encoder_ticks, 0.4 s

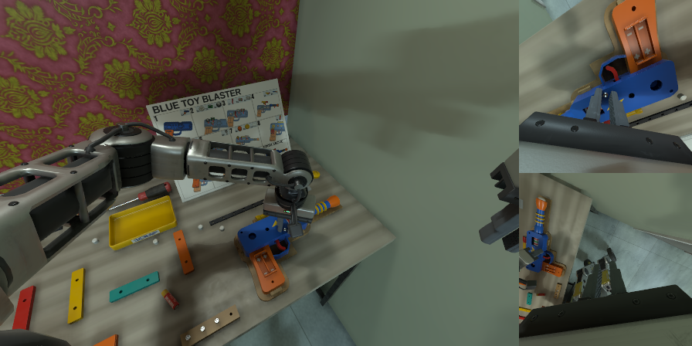R joints -19 126 23 130 -63 70 -117, 321 -269 287, 0 0 -100, -26 -97 0, 15. L joints 71 15 -96 87 -108 79 75, 416 12 55, 0 0 -100, 1 100 0, 15. Torso joints 469. Base. Head 12 45. Camera 119 17 545, 69 15 -71, 21 -98 0
1836,3479,2309,3524,1335,2839,715,15,2857,2217,956,3042,818,2943,2898,15,469,0,0,2048,2186,2560

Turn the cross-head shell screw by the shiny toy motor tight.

1836,3479,2309,3524,1334,2839,715,15,2818,2219,1007,3043,781,2980,3438,15,470,0,0,2048,2185,2560
